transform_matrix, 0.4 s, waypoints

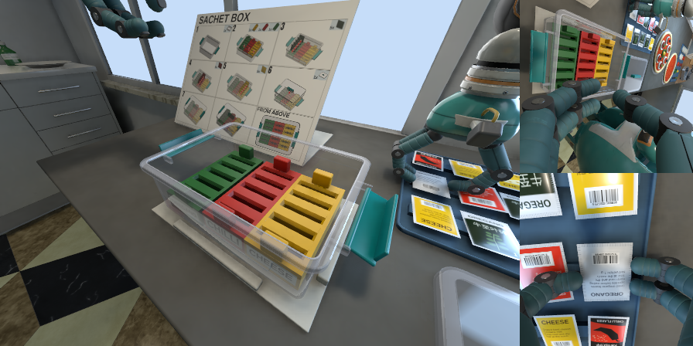R 511 -189 8, 0 0 -100, 30 95 0, 43, tips 0 -31 129, 12 30 131, -12 29 131. L 423 213 236, -10 -72 -68, -10 -68 73, 12, tips 0 15 145, 12 -14 147, -12 -14 146. Base. Head 15 35. Camera 193 23 210, 79 21 -58, 26 -97 0
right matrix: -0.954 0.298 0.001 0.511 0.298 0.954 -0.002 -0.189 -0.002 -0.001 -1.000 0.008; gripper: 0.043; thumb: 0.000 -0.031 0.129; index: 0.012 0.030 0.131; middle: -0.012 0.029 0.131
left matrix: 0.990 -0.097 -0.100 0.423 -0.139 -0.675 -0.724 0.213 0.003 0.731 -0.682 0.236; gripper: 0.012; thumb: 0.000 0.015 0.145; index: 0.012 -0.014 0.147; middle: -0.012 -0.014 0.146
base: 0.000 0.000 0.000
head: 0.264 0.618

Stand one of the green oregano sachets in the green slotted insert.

right matrix: -0.954 0.299 0.002 0.511 0.299 0.954 0.001 -0.190 -0.001 0.001 -1.000 0.007; gripper: 0.027; thumb: 0.000 -0.027 0.129; index: 0.012 0.026 0.130; middle: -0.012 0.026 0.130
left matrix: 0.990 -0.097 -0.100 0.423 -0.139 -0.675 -0.724 0.213 0.002 0.731 -0.682 0.236; thumb: 0.000 0.015 0.146
head: 0.265 0.615
